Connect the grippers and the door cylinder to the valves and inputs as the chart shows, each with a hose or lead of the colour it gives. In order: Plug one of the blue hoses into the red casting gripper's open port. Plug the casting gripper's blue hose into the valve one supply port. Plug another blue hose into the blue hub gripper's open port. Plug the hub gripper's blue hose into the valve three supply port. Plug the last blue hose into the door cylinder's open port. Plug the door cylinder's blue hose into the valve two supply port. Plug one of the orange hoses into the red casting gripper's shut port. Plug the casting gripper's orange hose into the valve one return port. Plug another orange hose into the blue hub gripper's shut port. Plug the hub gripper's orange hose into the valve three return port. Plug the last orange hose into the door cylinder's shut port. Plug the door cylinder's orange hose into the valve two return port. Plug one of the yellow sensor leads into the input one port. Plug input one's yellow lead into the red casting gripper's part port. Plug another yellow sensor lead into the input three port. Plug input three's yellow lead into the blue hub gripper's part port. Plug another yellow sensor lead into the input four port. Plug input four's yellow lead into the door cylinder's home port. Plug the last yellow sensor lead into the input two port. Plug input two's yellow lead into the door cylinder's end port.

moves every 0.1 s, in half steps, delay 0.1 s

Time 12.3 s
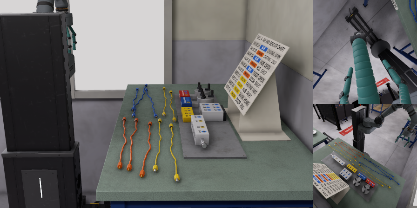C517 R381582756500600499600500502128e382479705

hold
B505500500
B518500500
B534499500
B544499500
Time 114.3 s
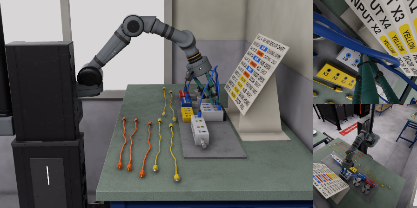C517 R565623670545589496589455500019e475539669

R499526498
R499530498
R497530500
R499530498
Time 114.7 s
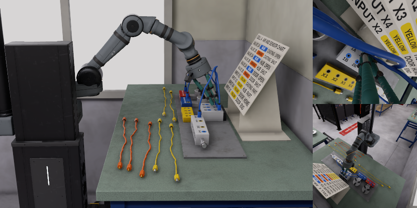C517 R565624670547588496589453500019e475539670

R499528498
R496524498
hold
R496514498
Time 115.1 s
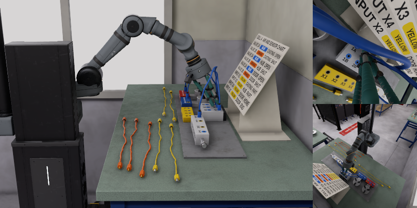C517 R565625670547588496588453500019e475539670

R499504498
R499498498
R499496498
R496494498
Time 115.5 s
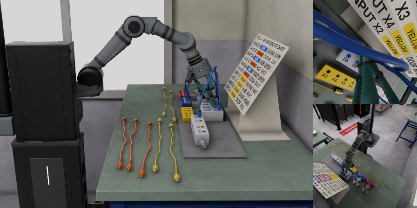C517 R565625670544590496590456500019e476540669

hold
hold
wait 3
R499498498
R499500498500500500510
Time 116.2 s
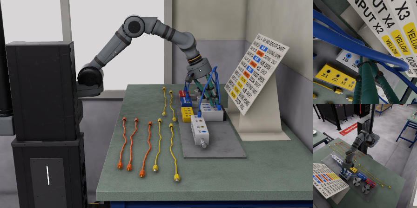C517 R565625670544590496590456500019e476540669

hold
hold
R498502501
hold
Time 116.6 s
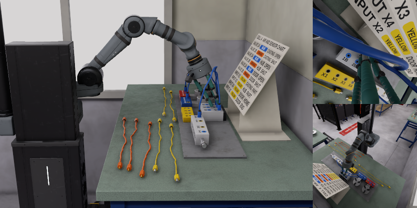C517 R565625670544590496590456500029e476540669

R500500500
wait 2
R478490501
R453478500501502502500
R428466500506506505500
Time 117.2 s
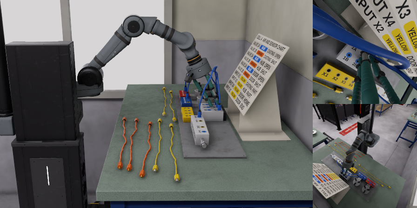C517 R561624670544590496590456500029e471536670

R418466500510510510500
R426472500515514517500
R436478500519520523523
R440480499522522526500
